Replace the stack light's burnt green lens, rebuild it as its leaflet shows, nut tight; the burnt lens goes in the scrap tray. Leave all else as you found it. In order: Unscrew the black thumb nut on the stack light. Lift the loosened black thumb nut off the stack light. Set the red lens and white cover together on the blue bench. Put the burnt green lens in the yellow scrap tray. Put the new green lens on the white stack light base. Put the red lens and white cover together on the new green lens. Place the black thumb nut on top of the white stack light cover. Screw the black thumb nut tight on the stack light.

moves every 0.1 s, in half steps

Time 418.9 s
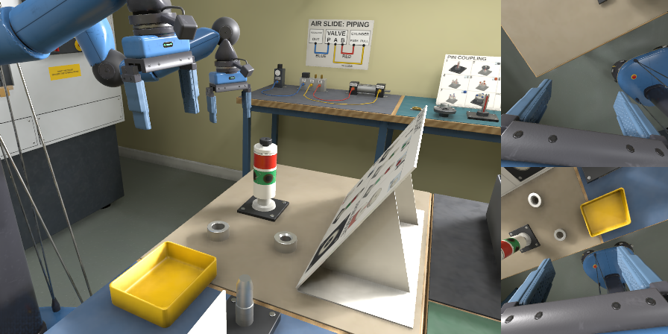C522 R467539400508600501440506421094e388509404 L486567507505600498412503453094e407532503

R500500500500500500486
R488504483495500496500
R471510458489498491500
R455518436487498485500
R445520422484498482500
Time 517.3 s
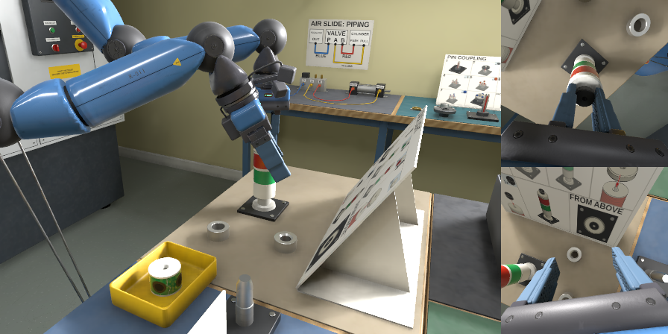C522 R514561402550586503506500400080e412530375 L510567456500600500400500505026e430515465

L498500499500608500500
L498500499500610500500
L498500499500610500500
L498500499500608500500
L498500499500608500500
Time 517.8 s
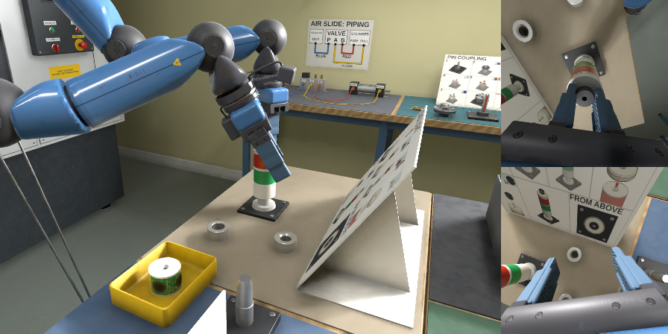C522 R514561402550586503506500400080e412530375 L510567456500600500454500589026e430515465

L498500499500608500500
L498500499500608500500
L498500499500608500500
L498500499500608500500
L498500499500610500500
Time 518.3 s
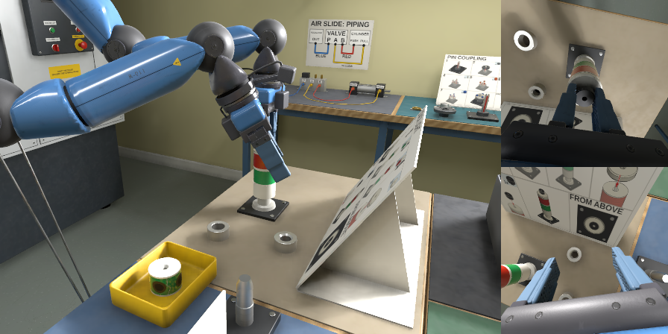C522 R514561402550586503506500400080e412530375 L510567456500600500554500584026e430516465

L498500499500610500500
L498500499500608500500
L498500499500608500500
L498500499500608500500
L498500499500608500500
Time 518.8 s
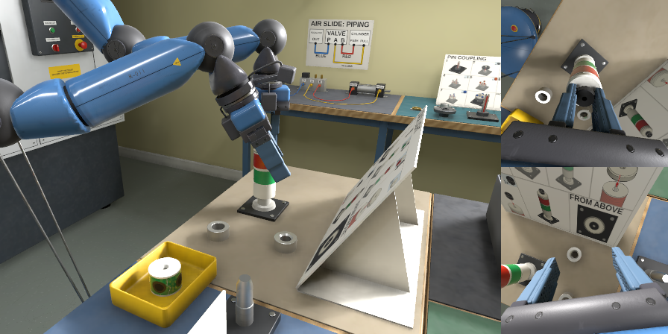C522 R514561402550586503506500400080e412530375 L510567455500600500600500496026e430515465

L498500499500610500500
L498500499500610500500
L498500499500608500500
L498500499500608500500
L500500500500608500500
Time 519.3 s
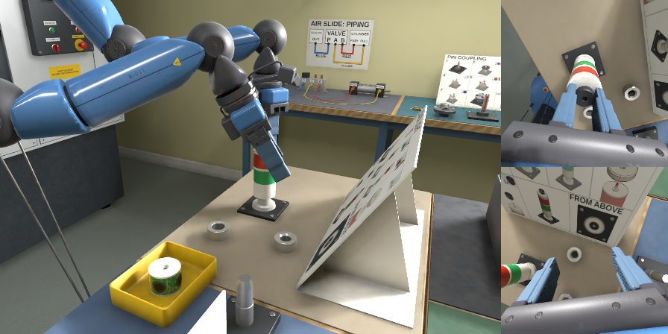C522 R514561402550586503506500400080e412530375 L510567456500600500546500411026e430515465

L500500500500584500500
L500500500500540500500
hold
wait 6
L500500500500500500515
L500500500500500500511
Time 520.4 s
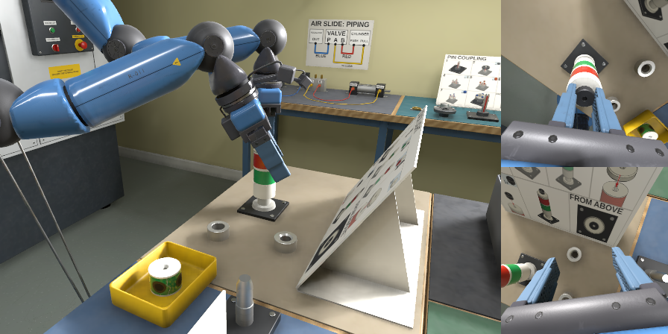C522 R514561402550586503506500400080e412530375 L510567456500600500509500400026e431515465

hold
hold
hold
hold
L500498500500474500500
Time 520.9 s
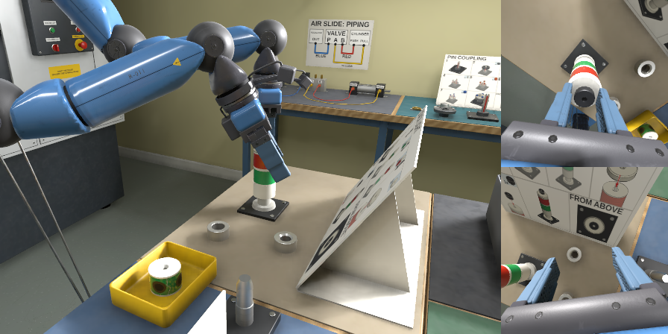C522 R514561402550586503506500400080e412530375 L510568456500600500509500400037e431515465

L500498500500430500500
L500500500500402500500
L500500500500394500500
L500500500500392500500
L500498500500392500500
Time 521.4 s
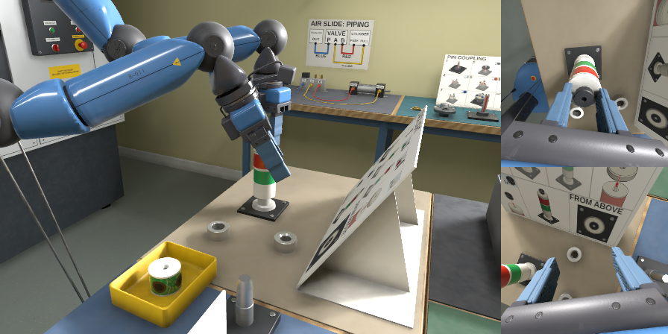C522 R514561402550586503506500400080e412530375 L510568456500600500582500443037e431515465

L498498499500390500500
L498500499500390500500
L500500500500392500500
L499500502500392500500
L500500500500392500500
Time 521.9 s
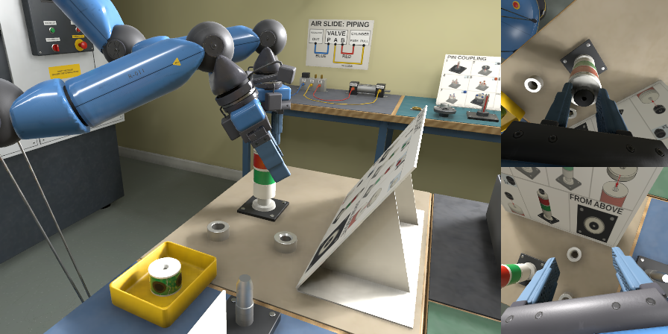C522 R514561402550586503506500400080e412530375 L510567456500600500590500543037e430516465

L500500500500392500500
L500498500500392500500
L498498499500392500500
L498498499500392500500
L500500500500392500500
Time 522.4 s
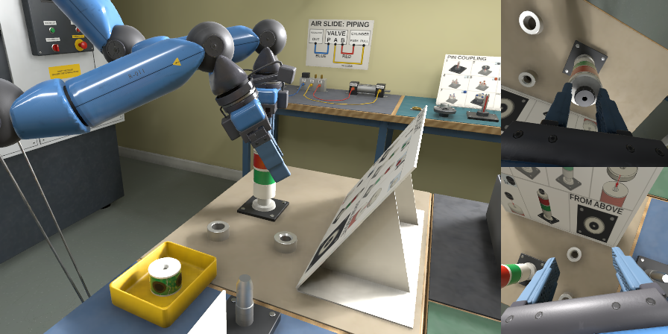C522 R514561402550586503506500400080e412530375 L510567455500600500508500600037e430516465

L500500500500416500500
L500500500500460500500
hold
hold
L499498502498500499463
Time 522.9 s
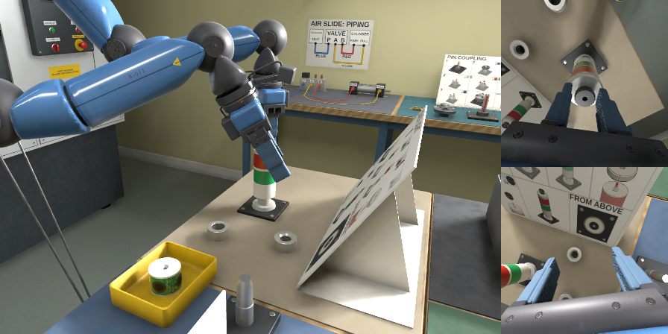C522 R514561402550586503506500400080e412530375 L510568455500600500470500595037e431515465

hold
hold
hold
hold
hold
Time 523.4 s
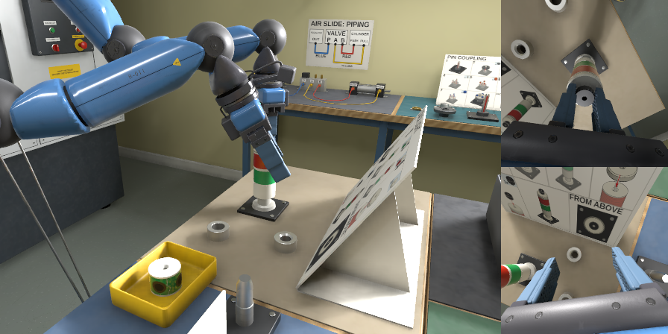C522 R514561402550586503506500400080e412530375 L510567456501600500470501595026e430516465

L498500499502508501500
L498498499502548501500
L498498499502588501500
L498496499502604501500
R498498499 L497496501502608501500
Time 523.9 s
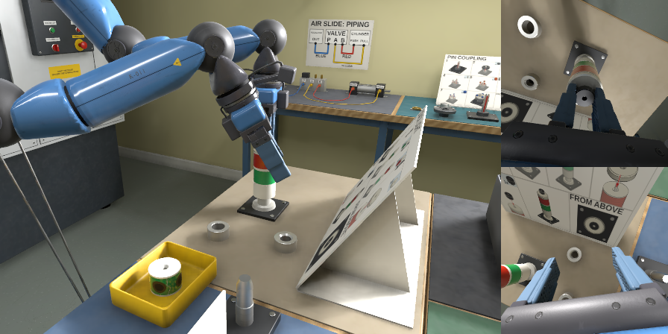C522 R514561402550587503506500400080e412530375 L510567455500600499535500594026e430516465

L499494502502608501500
L499494502502608501500
L499494502500608500500
L499494502500610500500
L499494502500610500500
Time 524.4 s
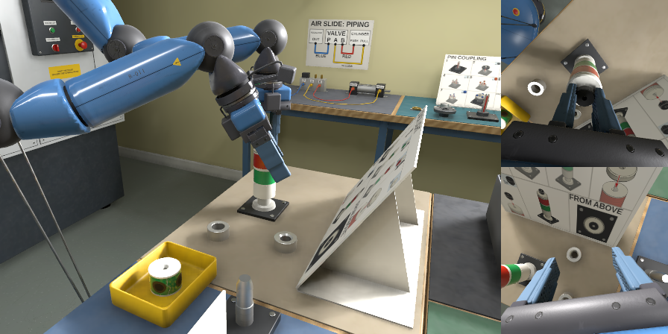C522 R514561402550586503506500400080e411530375 L510567455499600500599501516026e431515465

L499494502501608498500
L499494502501610498500
L500494500500610500500
L500494500500610500500
L500494500500612500500
